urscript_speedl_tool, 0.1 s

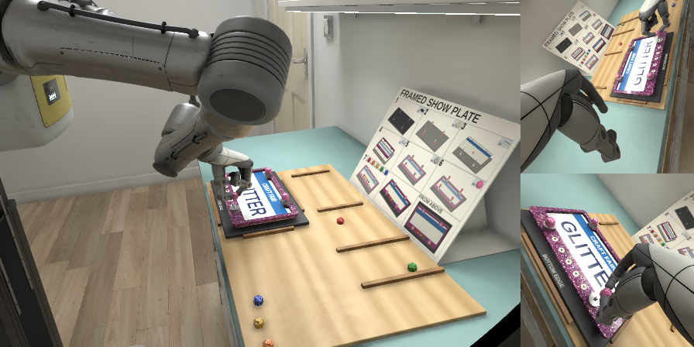R -91 420 862, 1 100 1, 74 -1 67, 3, tips 18 38 122, 18 67 123, 7 48 68, -12 46 60. L -196 289 1235, 0 100 0, -84 0 54, 18, tips 16 -27 122, 17 -75 124, 7 -47 80, -11 -43 72. Base. Camera 500, -3 39 92, 100 7 0

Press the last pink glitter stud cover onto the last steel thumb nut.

speedl(in_tool([0.000, 0.000, 0.000, 0.00, 0.00, 0.00]), a=5) # right
rq_move(255) # right
set_thumb([0.000, 0.000, 0.000]) # right
set_index([0.000, 0.000, 0.000]) # right
set_middle([0.000, 0.000, 0.000]) # right
set_ring([0.000, 0.000, 0.000]) # right
speedl(in_tool([0.000, 0.000, 0.000, 0.00, 0.00, 0.00]), a=5) # left
rq_move(211) # left
set_thumb([0.000, 0.000, 0.000]) # left
set_index([0.000, 0.000, 0.000]) # left
set_middle([0.000, 0.000, 0.000]) # left
set_ring([0.000, 0.000, 0.000]) # left
set_base([0.000, 0.000, 0.00])
